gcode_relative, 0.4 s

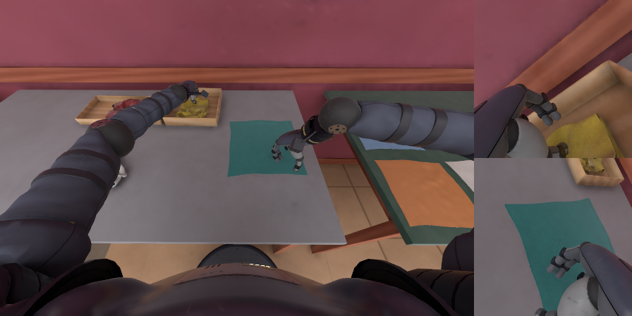R 411 -162 97, -21 -16 -97, 76 60 -26, 52, tips 15 13 124, 24 80 125, 6 80 125, -10 40 66, -22 39 59. L 854 216 41, 43 0 -90, -90 0 -43, 31, tips 15 -24 124, 23 -70 125, 6 -70 125, -10 -40 66, -21 -39 59. Base. Head 0 54. Camera 123 0 523, 58 0 -81, 0 -100 0

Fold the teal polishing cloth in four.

T1 G91 G1 X0.0 Y0.0 Z0.0 A0.0 B0.0 C0.0 S51.8
T2 G91 G1 X0.6 Y-1.7 Z28.7 A0.0 B-0.1 C0.0 S31.4
